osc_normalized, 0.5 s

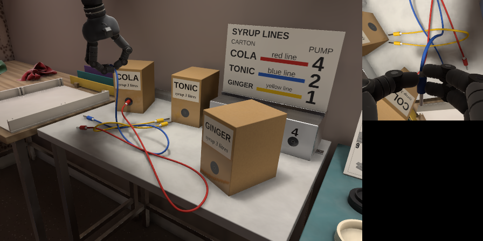R 630 252 1078, 25 9 -96, -97 9 -24, 6, tips 0 -17 159, 15 9 161, -15 14 160. Base. Camera 312 -643 1295, 51 76 -40, 84 -55 2

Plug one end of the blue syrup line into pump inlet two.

[0.469, -0.612, 0.071, -0.028, -0.151, -0.457, 1.00, 0.000, 0.000, 0.000, 0.000, 0.000, 0.000, 0.000, 0.000, 0.000, 0.000, 0.000, 0.000]
